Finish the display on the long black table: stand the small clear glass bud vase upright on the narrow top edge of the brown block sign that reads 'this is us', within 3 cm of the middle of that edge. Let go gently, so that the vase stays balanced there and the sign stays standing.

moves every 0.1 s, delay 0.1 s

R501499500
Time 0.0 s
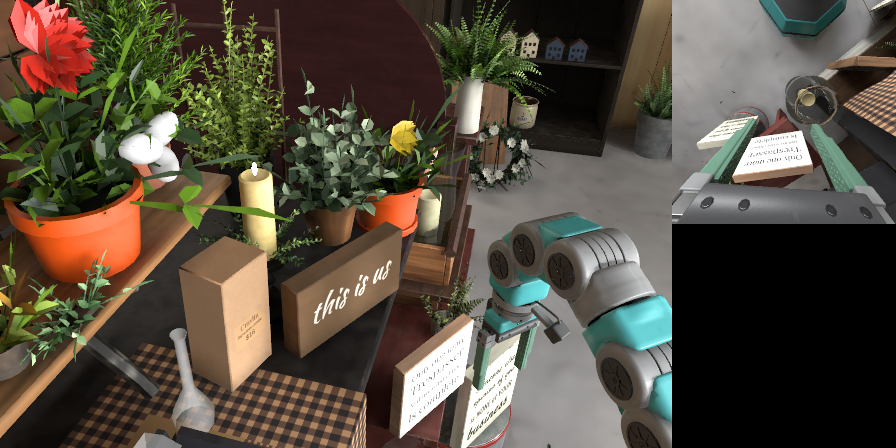C532 R568688424500600500412500452080e589624368

R501496500
R501491499e500492500
R501484499e500483499
R500477499e500478500
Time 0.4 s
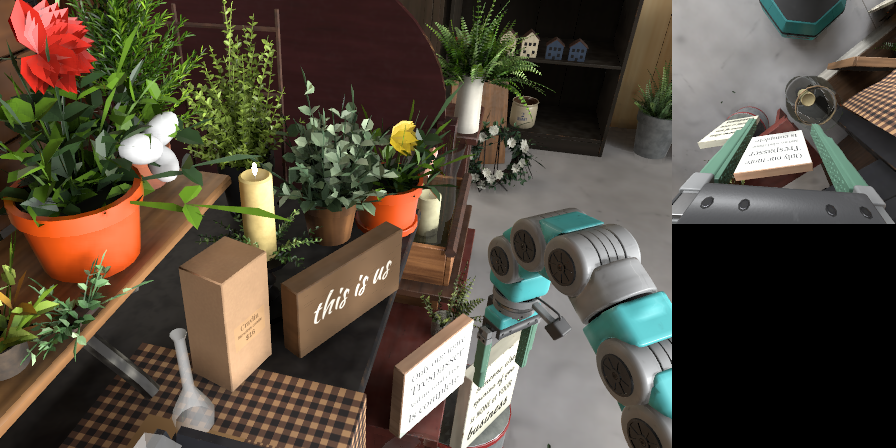C532 R568685424500600500412500452080e589622369

R500472500e500478502
R501474500e500479501
R502479500e500480500
R501480499e500480500
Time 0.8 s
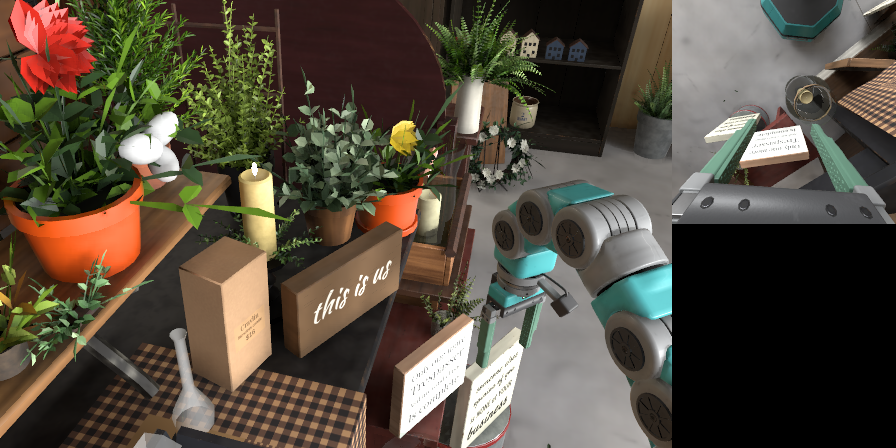C532 R568674424500600500412500452080e589613369

R501479499e499480500
R501479499e499480500
R501481500e500480500
R500486500e500481500
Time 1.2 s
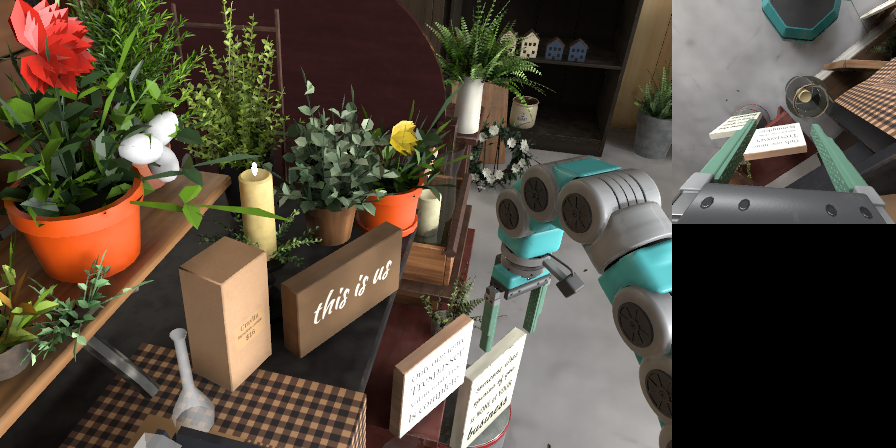C532 R568666424500600500412500452080e589604369

Re500489499
R501498499
hold
hold
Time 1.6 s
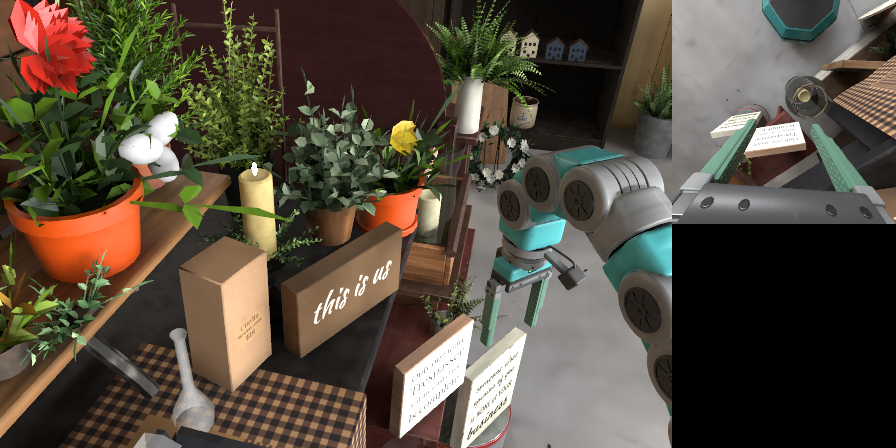C532 R568663424500600500412500452080e589598368

hold
R494497497502499501494
R486495494505497503487
R478493491507496504500
R471492488508495505483
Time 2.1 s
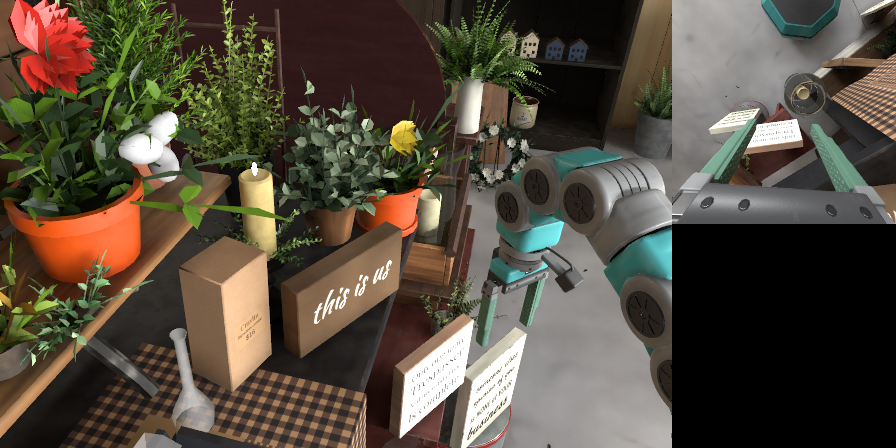C532 R565662423498600504413500450078e589597365

R462490486511493507500
R457488482513492509493
R455487482513492510500
R455486482513491510494
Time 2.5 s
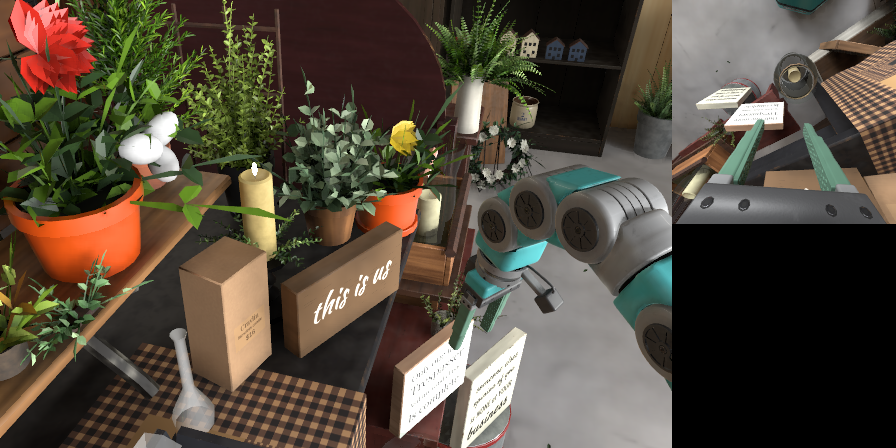C532 R549659416488598518419500442054e586594350

R454486481512491511500
R454486481512492512500
R455486481512492512500
R454486480511491512500
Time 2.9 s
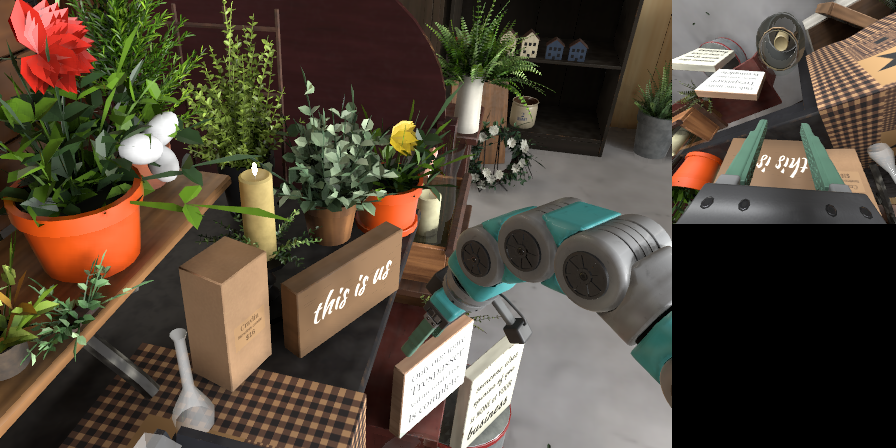C532 R528653408470589533426500432048e584593336

R454486480511491512500
R454484480511491512500
R454485479510491513500
R454486480510492514500
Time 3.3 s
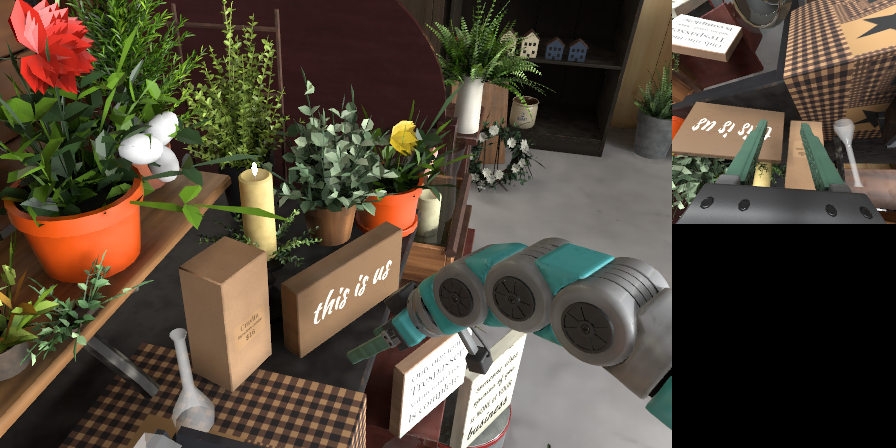C532 R507647400451576542436500423048e583594325

R453485480510492514500
R454485479509491514500
R457487480508492513500
R461487482507493512500
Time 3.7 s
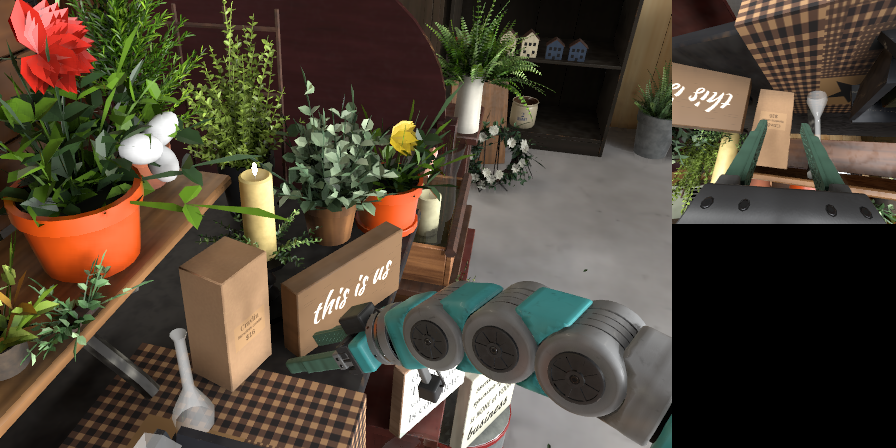C532 R487641390432559544446500416048e582597321

R467489484506493511500
R474492487505494509500
R481494491504496507500
R487495494503498505500
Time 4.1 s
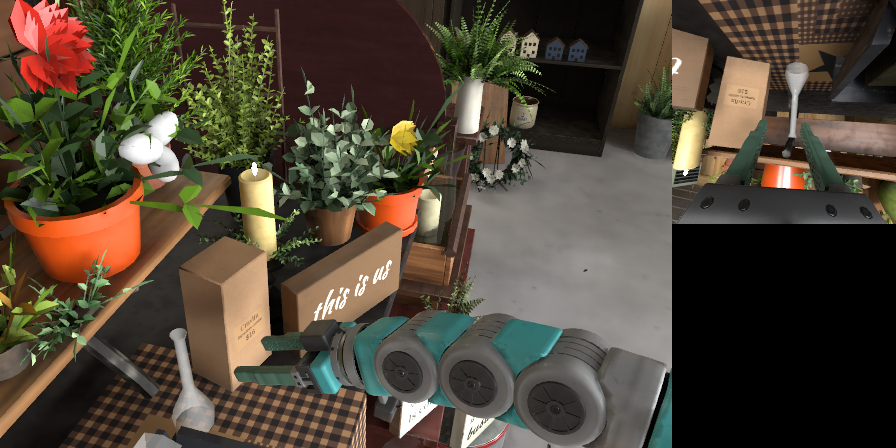C532 R472637383420544541454500411048e579599322

R494497496501499503500
hold
hold
hold
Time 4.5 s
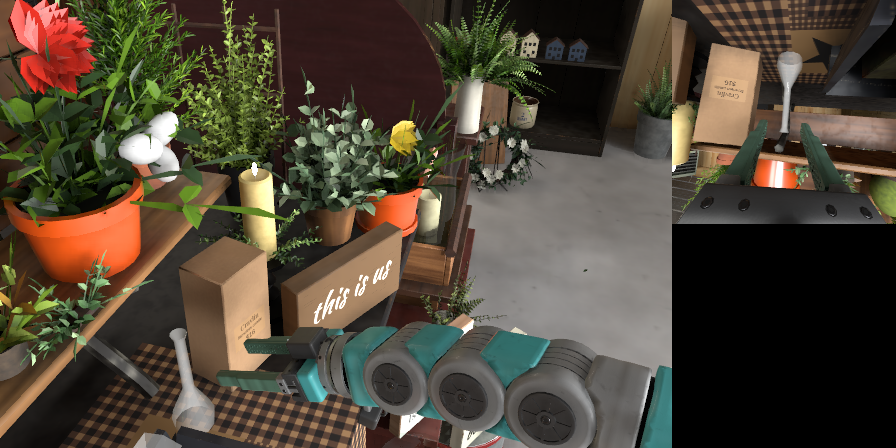C532 R468636382417539540456500410048e578599323

hold
hold
R502498501
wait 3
R495501502
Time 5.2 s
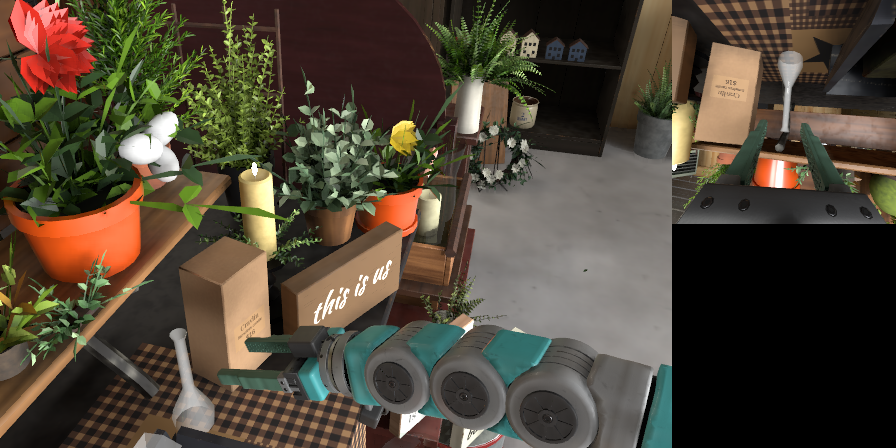C532 R468635382417539540456500410048e579599323

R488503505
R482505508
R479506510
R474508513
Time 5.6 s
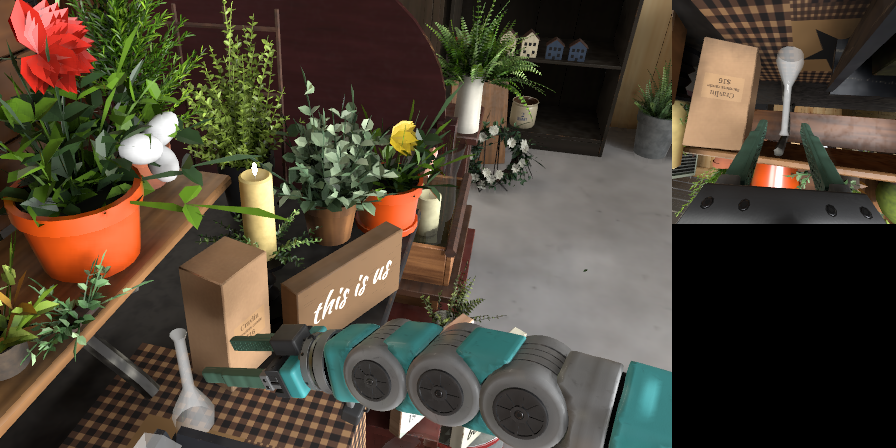C532 R462637384417539540456500410048e574600325

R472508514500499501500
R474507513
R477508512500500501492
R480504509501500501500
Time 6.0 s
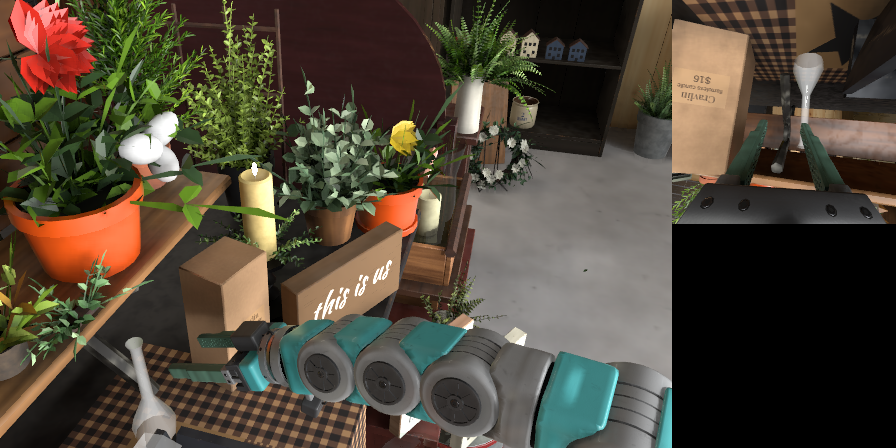C532 R450642390417540540457500410048e562604332

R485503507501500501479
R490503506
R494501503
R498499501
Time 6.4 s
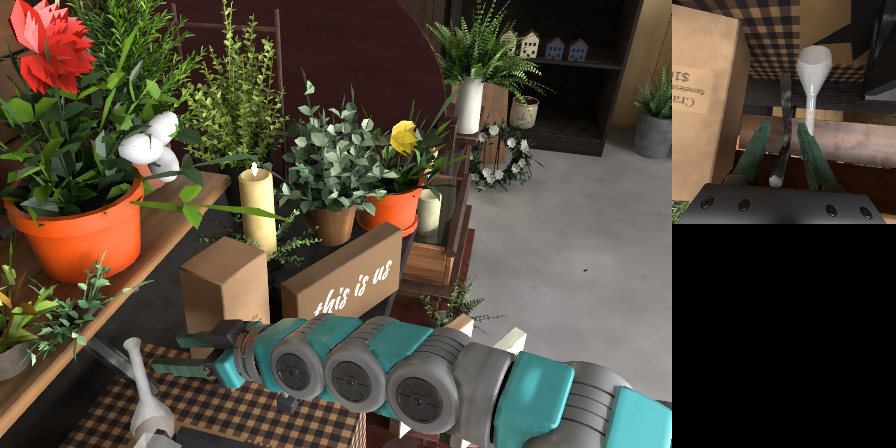C532 R443644393417539540456500410035e554607335

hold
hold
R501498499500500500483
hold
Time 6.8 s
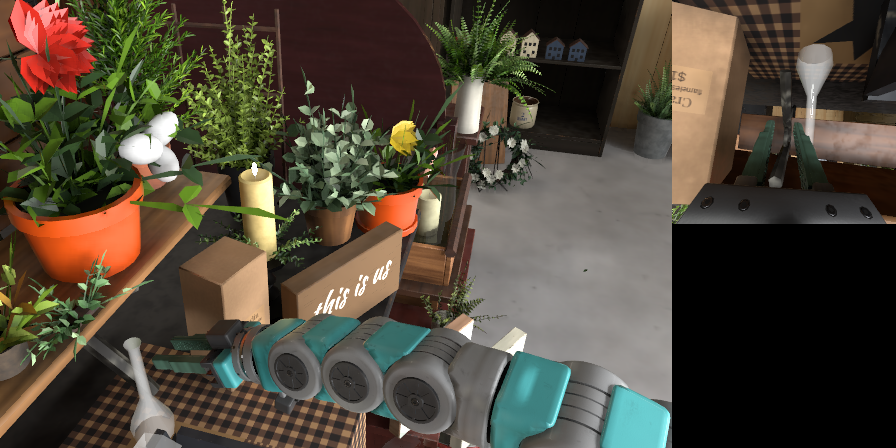C532 R442644394417539540456500410023e554608335

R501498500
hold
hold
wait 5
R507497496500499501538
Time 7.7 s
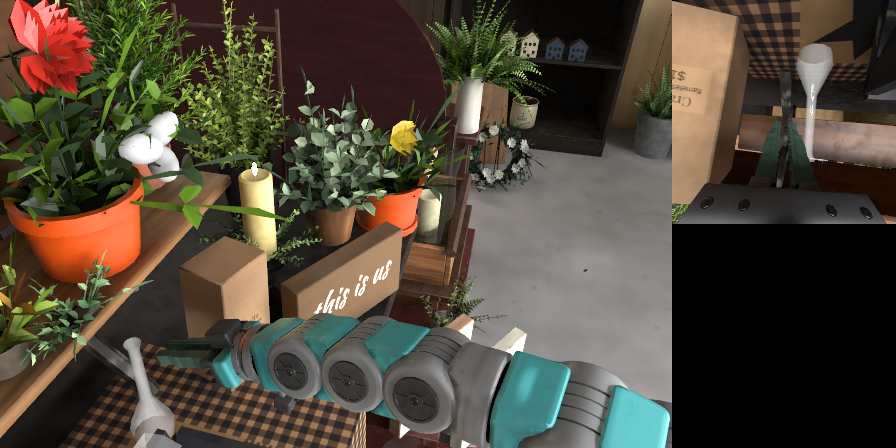C532 R442644394417539540456500410010e553608335

R512495492
R515493488500497500500
R512495485500494499500
R503495485500492499500
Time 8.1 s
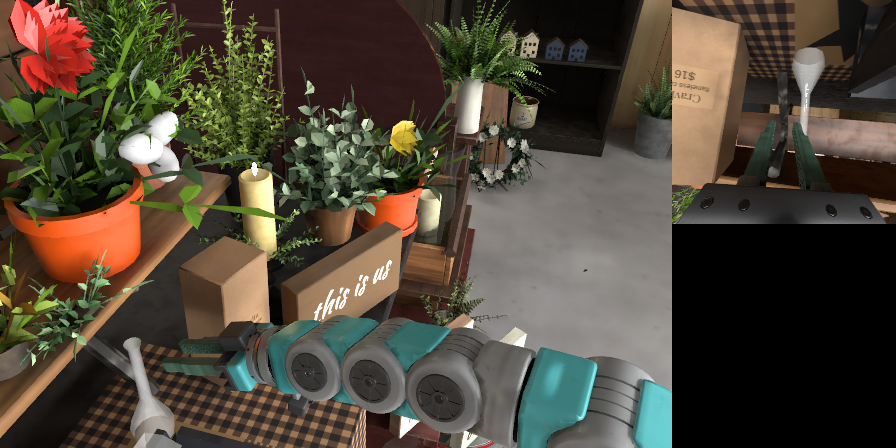C532 R447642389415538537460500408029e559606335

R493496487500491500500
R484499493500492500500
R477502498500494500500
R474504501500496500500
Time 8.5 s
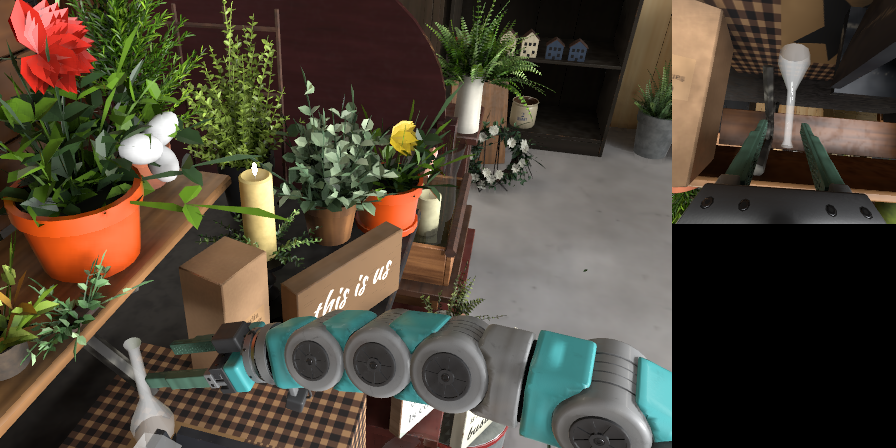C532 R442641385412539527471500404048e561605341

R476502504
R481502505
R484502505500500501484
R489499503
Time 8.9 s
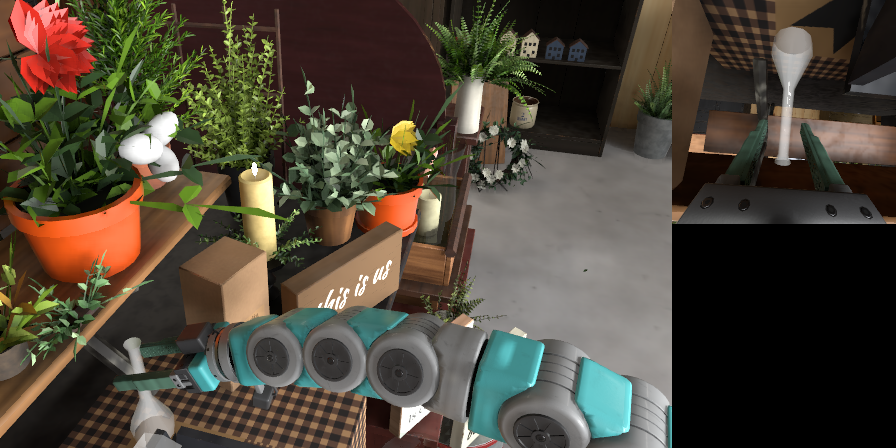C532 R432643387412540524474500404048e551610345

R492500502
hold
R500500500
hold
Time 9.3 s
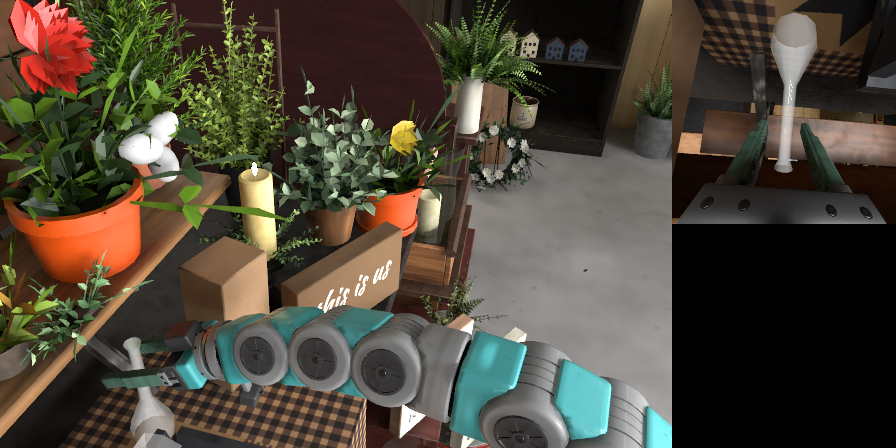C532 R428643388411539524474500404048e547611346

R501499499500500500466
hold
hold
hold
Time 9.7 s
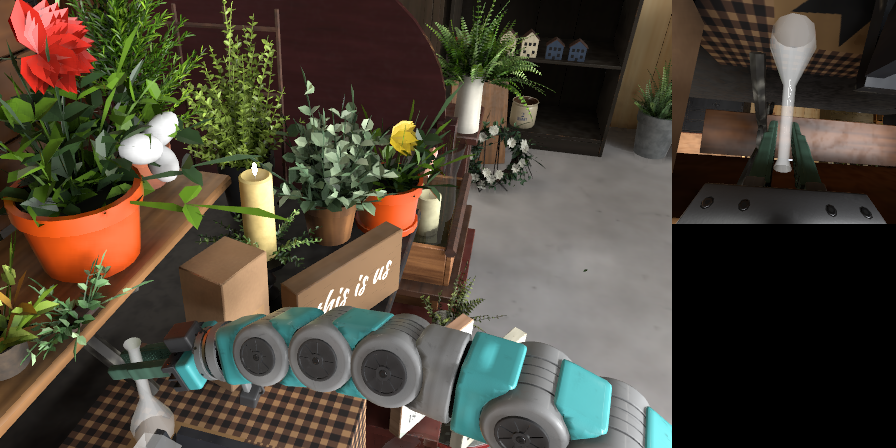C532 R428644388411539524474500404014e547611346

R501499500500500501495
hold
R501499500500500500500
hold
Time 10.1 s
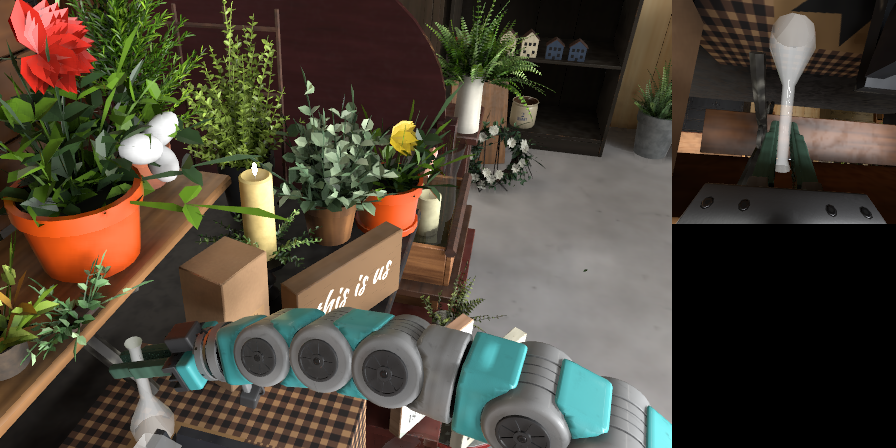C532 R428643388411539524474500404014e547612346

hold
R505494500
R509490501
R518489501500501500500
R527491502500502500500
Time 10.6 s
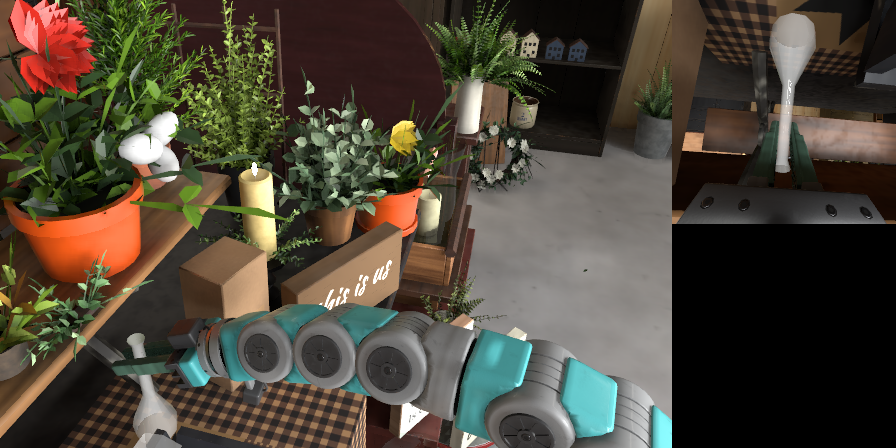C532 R430642388411539524473500404014e549610346

R537490503500503500500
R545489505500504500500
R550491507500505499500
R552487509500506499500
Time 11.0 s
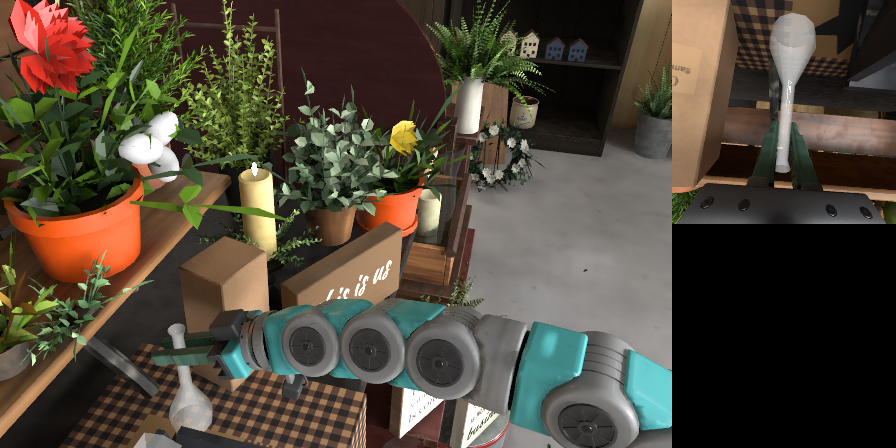C532 R445639389412538528469500405014e562605344

R549481512499508498500
R545471516499509499500
R539466520500509499500e516487481
R535461524501509500500e509488484
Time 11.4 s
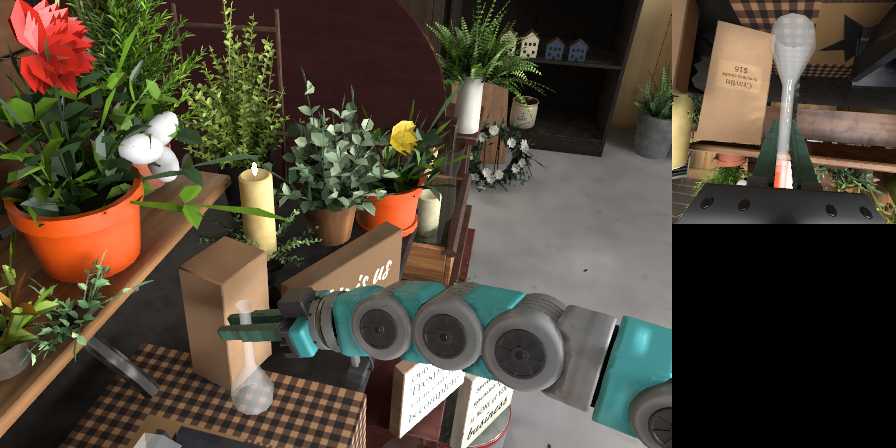C532 R466631395416539537459499409014e578599337

R532461527500509500500e506490491
R531464532500510500500e504492498
R530468536501510500500
R529472539501510501500
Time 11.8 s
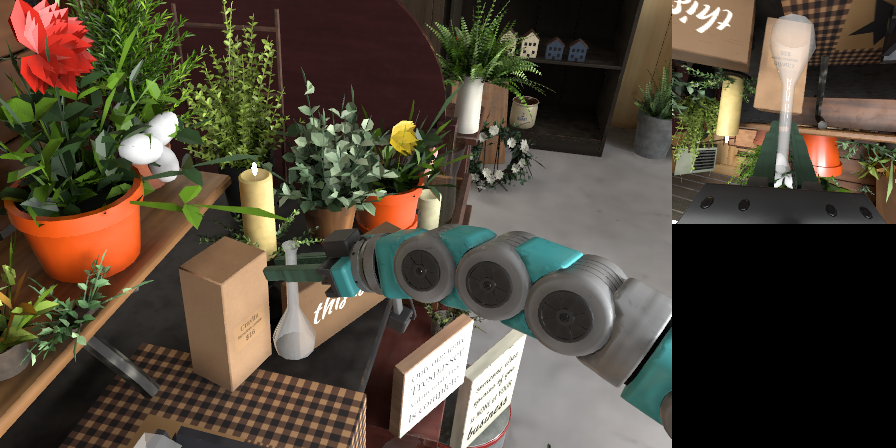C532 R480615407422540549447500415014e581594333

R527475543501510501500
R524479546500511500500
R519483550500511501500
R516491551501510501500
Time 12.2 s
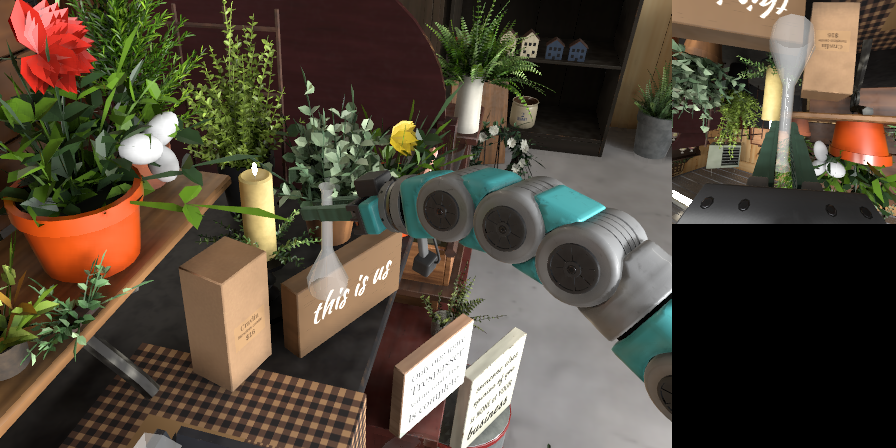C532 R492604426431540560434500424014e580593340

R513495547502509501500
R511500541501507501500
R509506531500506501500
R507510521501504501500
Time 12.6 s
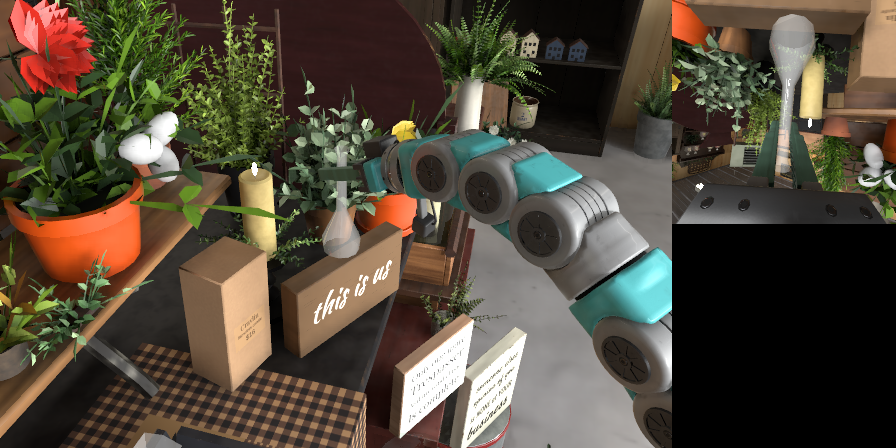C532 R497602447439540569425500434014e575596353

R503510510501502500500
R502507503500501500500
R502504500
hold
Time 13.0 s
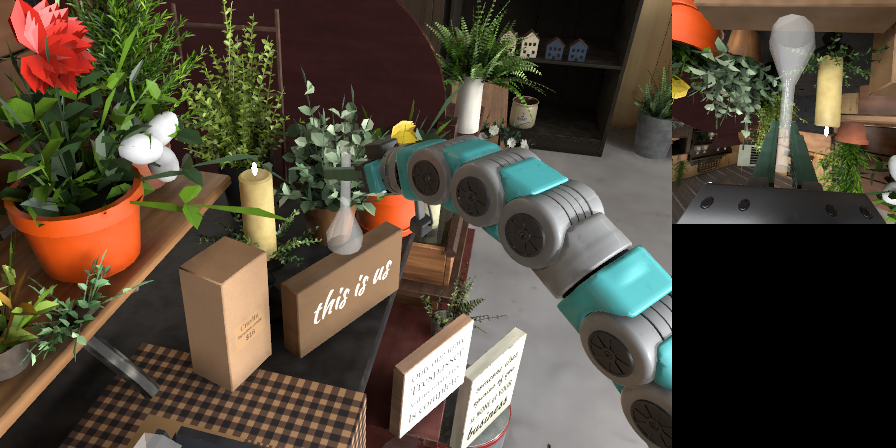C532 R498607453442539572422500437014e574598356

hold
R501499500
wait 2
R502500499
R502501499
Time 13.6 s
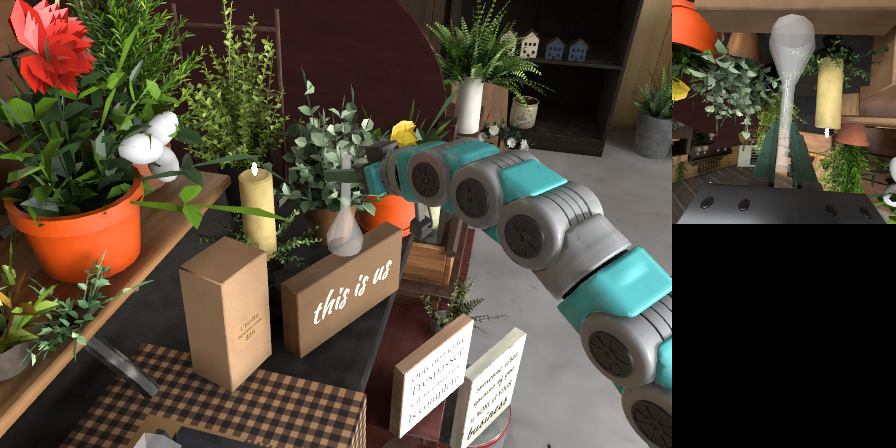C532 R499607453442539571422500437014e575598356

R502502499
R502502499
R502502499
R501502499
